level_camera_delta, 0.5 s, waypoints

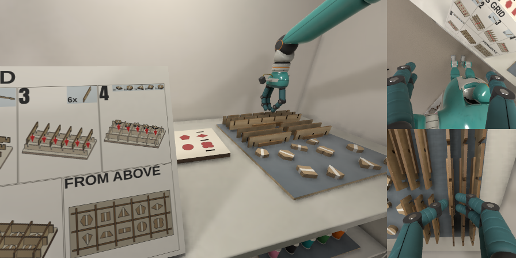R 337 169 577, 0 100 0, -26 0 97, 13, tips 0 -15 145, 12 15 146, -12 15 146. L -273 -188 -41, 0 100 0, 70 0 72, 126, tips 0 75 145, 12 -74 147, -12 -74 147. Base. Head -46 25. Camera 267, 0 42 91, 100 0 0

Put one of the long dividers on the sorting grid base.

R499505504500500500501t500498501i500500501m500500501 L500500500500500500500 B500500500 E500500
